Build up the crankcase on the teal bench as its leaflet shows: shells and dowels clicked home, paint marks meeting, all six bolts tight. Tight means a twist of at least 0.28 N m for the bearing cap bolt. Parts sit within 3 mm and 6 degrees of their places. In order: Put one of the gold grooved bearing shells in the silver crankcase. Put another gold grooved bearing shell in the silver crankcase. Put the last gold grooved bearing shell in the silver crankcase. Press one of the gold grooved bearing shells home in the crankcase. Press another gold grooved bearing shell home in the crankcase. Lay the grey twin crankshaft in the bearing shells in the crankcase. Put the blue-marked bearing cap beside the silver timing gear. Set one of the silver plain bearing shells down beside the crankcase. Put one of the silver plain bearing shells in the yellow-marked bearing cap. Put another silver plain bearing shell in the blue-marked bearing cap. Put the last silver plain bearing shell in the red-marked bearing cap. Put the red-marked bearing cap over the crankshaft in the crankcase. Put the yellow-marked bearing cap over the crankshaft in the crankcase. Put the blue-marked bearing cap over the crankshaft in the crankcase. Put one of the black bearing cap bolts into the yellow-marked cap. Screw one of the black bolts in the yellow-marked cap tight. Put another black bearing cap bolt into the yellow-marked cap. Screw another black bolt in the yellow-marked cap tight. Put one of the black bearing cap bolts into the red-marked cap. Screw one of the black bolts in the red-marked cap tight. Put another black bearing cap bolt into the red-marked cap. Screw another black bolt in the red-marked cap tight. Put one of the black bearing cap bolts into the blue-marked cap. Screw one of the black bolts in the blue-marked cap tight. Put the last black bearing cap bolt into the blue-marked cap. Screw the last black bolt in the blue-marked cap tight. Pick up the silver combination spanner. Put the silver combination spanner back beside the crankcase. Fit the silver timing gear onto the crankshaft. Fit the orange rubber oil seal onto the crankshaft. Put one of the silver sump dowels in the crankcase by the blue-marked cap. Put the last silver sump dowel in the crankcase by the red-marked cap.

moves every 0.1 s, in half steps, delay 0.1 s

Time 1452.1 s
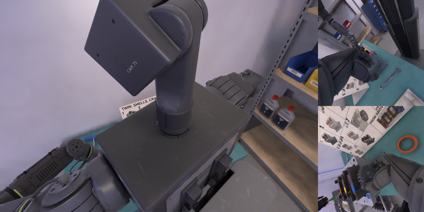C546 R512700374409499459476582552054t513508605i517575605m504576605r490569603l477570591e585615390 L436678330502600500401502485027t513481605i518441605m503441606r490441602l476439592e386615263

R490496492
hold
hold
hold
hold
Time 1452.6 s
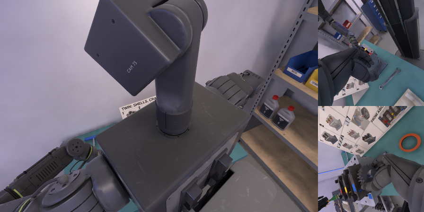C546 R510700373409499459476582552054t513508605i517575605m504576605r489569603l477570591e584616390 L436678330502600500401502485027t513481605i518441605m503441606r490441602l476439592e386615263

hold
R498496496
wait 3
R498496496
R496498496
R496498494
R494498494
hold
R496498496
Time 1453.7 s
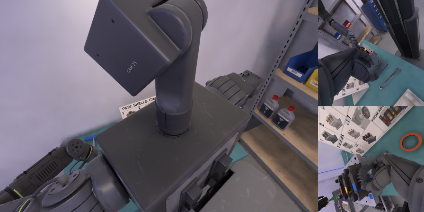C546 R509700372409499459476582552054t513508605i517575605m504576605r489569603l477570591e584616390 L436678330502600500401502485027t513481605i518441605m503441606r490441602l476439592e386615263

R498498496
R496498496
hold
R496496494t502537490i499476498m500485498r502495499
R494496494
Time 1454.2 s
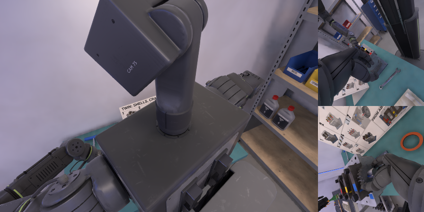C546 R509700372409499459476582552054t513508605i517575605m504576605r490569603l477570591e584616390 L436678330502600500401502485027t513481605i518441605m503441606r490441602l476439592e386615263

hold
R492496494
R490498492
hold
R488498492
R488496490 L498500496
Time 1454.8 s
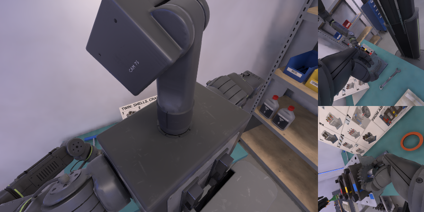C546 R509700372409500459476582552054t513508605i517575605m503576605r490569602l477570591e584617390 L436678331502600500401502485027t513481605i518441605m503441606r490441602l476439592e386615263

hold
hold
hold
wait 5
R494498494
R500498496
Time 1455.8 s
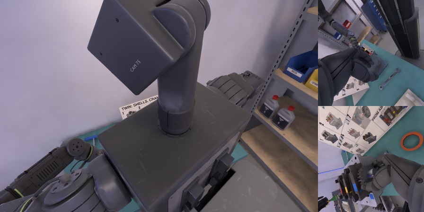C546 R509700372409500459476582552054t513508605i517575605m503576605r490569602l477570591e584617390 L436678331502600500401502485027t513481605i518441605m503441606r490441602l476439592e386615263

hold
Rt501537490i500476498m500486498r500496500
hold
hold
hold
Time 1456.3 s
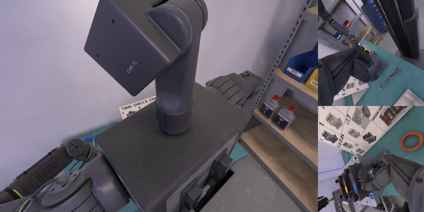C546 R509700372409499459476582552054t512508605i517575605m503576605r490570602l477570591e584616390 L436678330502600500401502484027t513481605i518441605m503441606r490441602l476439592e386615263

hold
R500498496
R502498498
hold
R502498498
hold
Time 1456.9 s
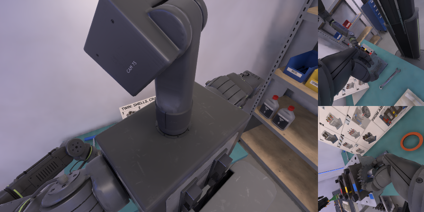C546 R509700372409499459476582552054t512508605i517575606m503576605r490570602l477570591e584616390 L436678330502600500401502484027t513481605i518441605m503441606r490441602l476439592e386615263

R502498498
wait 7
R500498496
R494498494
R488498492
R484498490t504536490i499476497
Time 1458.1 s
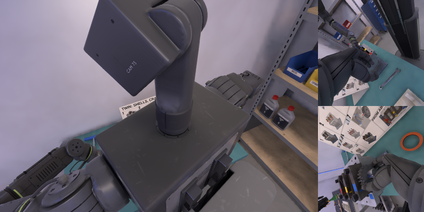C546 R509700372409499459476582552054t512508605i518575606m503576605r490570602l477570591e584616390 L436678330502600500401502485027t513481605i518441605m503441606r490441602l476439592e386615263

R482498489
hold
hold
R482496489
hold
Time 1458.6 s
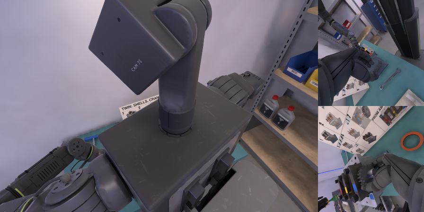C546 R508700372409500459476582552054t512507604i517574605m503575605r490569602l477570591e584617390 L436678331502600500401502485027t513481605i518441605m503441606r490441602l476439592e386615263

R482496489t504538490i500478498m501488499r500495499
R482496489
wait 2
R482496489
hold
R482496489
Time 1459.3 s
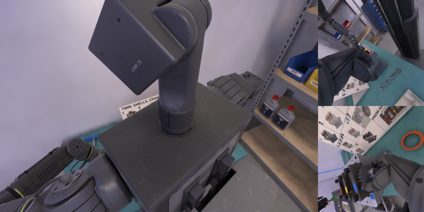C546 R508700372409500459477582552054t512508604i518574605m503575605r489569602l477570591e584617389 L436678331502600500401502485027t513481605i518441605m503441606r490441602l476439592e386615263

hold
R482496491
R482496491
hold
R482494491
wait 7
R490496494
R496496496
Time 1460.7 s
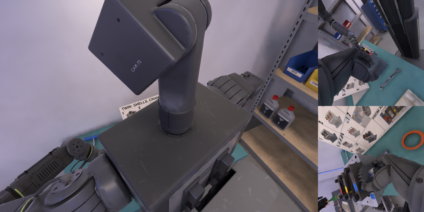C546 R507700371409500459477582552054t512508604i518575605m503575605r489569602l477570591e584617389 L436678331502600500401502485027t513481605i518441605m503441606r490441602l476439592e386615263

R496496498
hold
hold
R496496496
hold
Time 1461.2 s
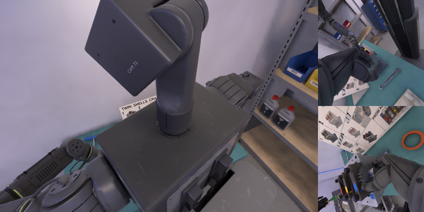C546 R508700371409500459476582552054t512508604i518575605m503575605r489569602l477570591e584617389 L436678330502600500401502484027t513481605i518441605m503441606r490441602l476439592e386615263

hold
R500496496
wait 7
Rt503535491i499478497
R500498498t501517498i499489500m500494500r500498500
Rt500499500i500500501m500500501r500501500
Ri500501500m500501500l500501500
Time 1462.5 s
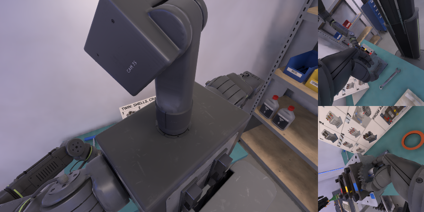C546 R508700371409499459476582552055t512508604i518576605m503576605r489569602l477570591e584617389 L436678330502600500401502485027t513481605i518441605m503441606r490441602l476439592e386615263

Rt500499500i500501500m500501500r500501500l500502500
Rt500498500i500501500m500501500r500502500l500503500
Rt501497500i500502500m500503500r500503500l500503500
Rt501489499i500507500m501509499r501511500l501507499
Rt501486499i500510499m501512499r501514500l500510497
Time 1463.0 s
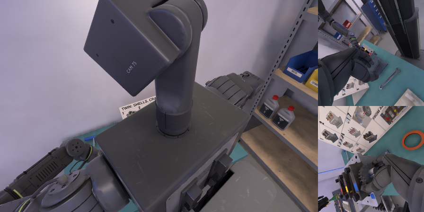C546 R508700371409499459476582552061t512505604i518579606m502579606r489573602l477573591e584617389 L436678330502600500401502485027t513481605i518441605m503441606r490441602l476439592e386615263

Rt500488499i499508499m501508500r501509500l500509496
Rt500494500r500506500l500507496
Rl500504498
Ri500501500m500498500
Rt500501500i500499500
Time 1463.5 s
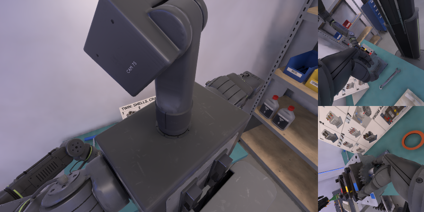C546 R508700371409499459476582552080t513490604i518588605m503590605r490587602l477584588e584617389 L436678330502600500401502485027t513481605i518441605m503441606r490441602l476439592e386615263

Rm500498500
R502500498
R502500500i500501500
R508500504
R516498508
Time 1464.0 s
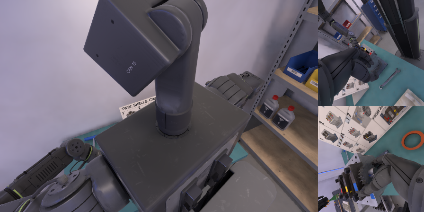C546 R508700371409499459476582552080t513491604i518588605m503588605r489588602l477586587e584617389 L436678330502600500401502485027t513481605i518441605m503441606r490441602l476439592e386615263

R526498511
R534498513
R540498515
R543498517
R540498515
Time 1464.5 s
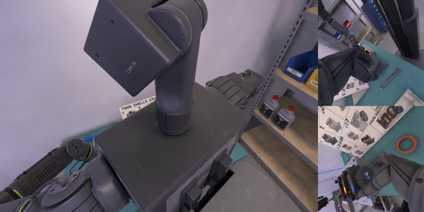C546 R514700374409499459476582552080t513491604i518588605m503588605r489588602l477586587e585615390 L436678330502600500401502485027t513481605i518441605m503441606r490441602l476439592e386615263

R534500513
R524500509
hold
R506498502
hold
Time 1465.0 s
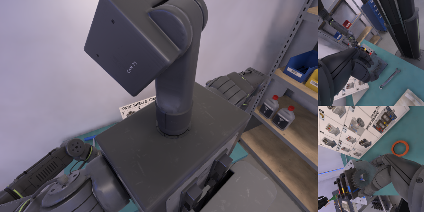C546 R519700377409499459476582552080t513491604i518588605m503588605r489588602l477586587e586613390 L436678330502600500401502484027t513481605i518441605m503441606r490441602l476439592e386615263

hold
hold
hold
hold
hold
R502500500
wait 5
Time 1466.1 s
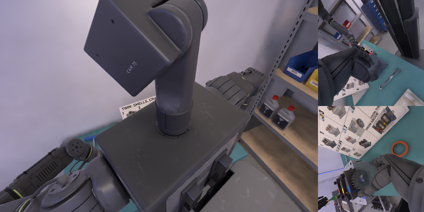C546 R520700377409499459476582552080t513491604i518588605m503588605r489588602l477586587e586613390 L436678330502600500401502485027t513481605i518441605m503441606r490441602l476439592e386615263

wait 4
B497494498
B493484494
B488472489
B483461485
R512502502 B479453483
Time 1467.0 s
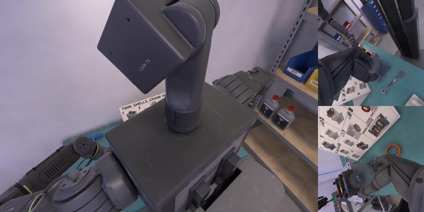C546 R529700379408500461478582553080t513491604i518588605m503588605r489588602l477586587e595613390 L444678334503600501401503487027t513481605i518441605m503441606r490441602l476439592e392615267

B476447480
B474443479
B473442478
B474445479
B477449480
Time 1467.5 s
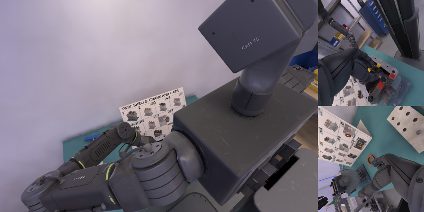C546 R569700385405499468481582554080t513491604i518588605m503588605r489588602l477586587e632613391 L481678347502600500400502494027t513481605i518441605m503441606r490441602l476439592e421615283

B480455483
B484463486
B488473490
B493485494
hold
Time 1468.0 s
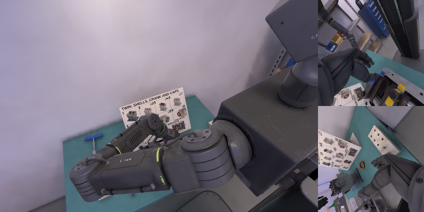C546 R595700388404499473484582555080t513491604i518588605m503588605r489588602l477586587e661613390 L505678354502600500400502500027t513481605i518441605m503441606r490441602l476439592e444615295

hold
hold
hold
hold
hold
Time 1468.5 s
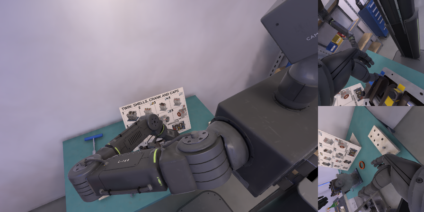C546 R594700388404500473484582555080t513491604i518588605m503588605r489588602l477586587e663613390 L504678354503600500400503500027t513481605i518441605m503441606r490441602l476439592e445615295

hold
hold
hold
hold
hold
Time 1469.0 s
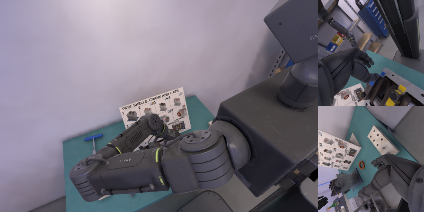C546 R595700388404499473484582555080t513491604i518588605m503588605r489588602l477586587e663613390 L505678354503600500400503500027t513481605i518441605m503441606r490441602l476439592e445615295

hold
hold
hold
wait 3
L512500504500492500500t500504500i500496500m500496500r500496500l500495500
L526502509500484500500t500509500i500490500m500490500r500490500l501492500
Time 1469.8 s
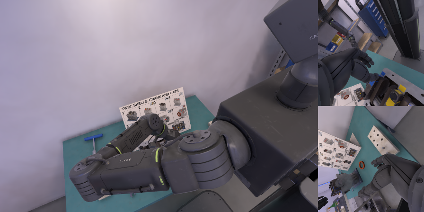C546 R595700388404499473484582555080t513491604i518588605m503588605r489588602l477586587e663613390 L505678354502600500400502500027t513481605i518441605m503441606r490441602l476439592e445615295

L545504517500472500500t500514500i500485500m500485500r500488500l501488500
L557506522500464502500t500517500i500483500m500483500r500485500l501487498
L567506528500458502500t500518499i500483500m500483499r500485500l500487496
L571506530500456502500t500517498i500486499m500484499r500482500l500489496
L573506530500454500500l499491496
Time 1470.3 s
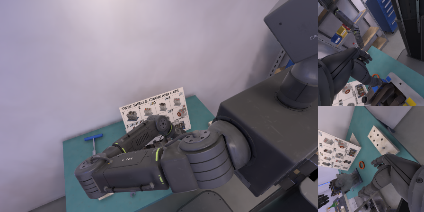C546 R595700388404499473484582555080t513491604i518588605m503588605r489588602l477586587e663613390 L512679357502600500401501484061t513497605i518423605m503424606r490425602l477424591e447619298

L573506530502454500500i500496499l499494497
L569506530502454500500t500501500
L565508528502454500500l500498499
L555514528502454500500
L547518529502454500500
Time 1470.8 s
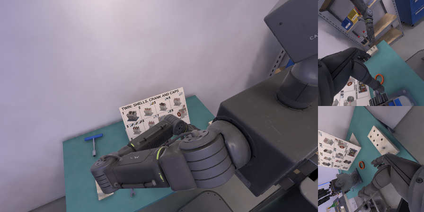C546 R595700388404499473484582555080t513491604i518588605m503588605r489588602l477586587e663613390 L526681364501600499412500453081t512511603i518411604m503411605r490410602l476413586e454628304

L535522529502454500500
L527526529502454500500
L519530529500452502500
L515532528500454502500
L509534528502454502500
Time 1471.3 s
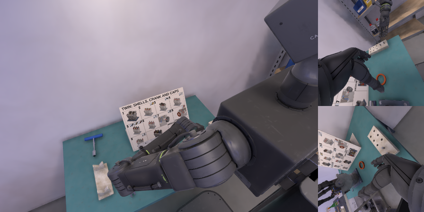C546 R595700388404499473484582555080t513491604i518588605m503588605r489588602l477586587e663613390 L535686371501600499434500425081t512510603i518411604m503410605r490410602l476412586e464639305

L505536528502454500500
L503536528502454500500
L503536528502454502500
L503536528502454502500e556536498
L503538528500452502500
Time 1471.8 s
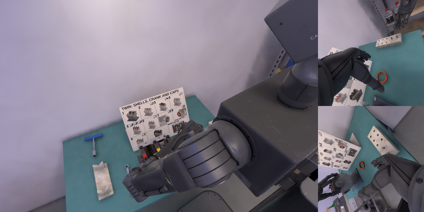C546 R595700388404499473484582555080t513491604i518588605m503588605r489588602l477586587e663613390 L537693378501600500461500408081t512510603i518411604m503410605r490410602l476412586e474648303

L503538528500454500500
L505540526500454500500
L503540526502454502500
L499542524502454502500
L495546524500454502500
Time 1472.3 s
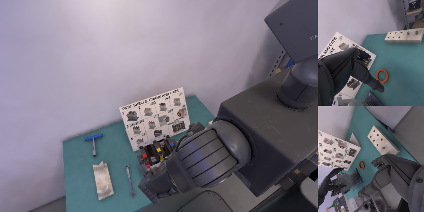C546 R595700388404499473484582555080t513491604i518588605m503588605r489588602l477586587e663613390 L538700384501600500490500401081t512510603i518411604m503410605r490410602l476412586e487655303

L493550522500454502500
L489554520500454502500
L485558518500454502500e554510510
L480562515500454500500
L474566513500454500500
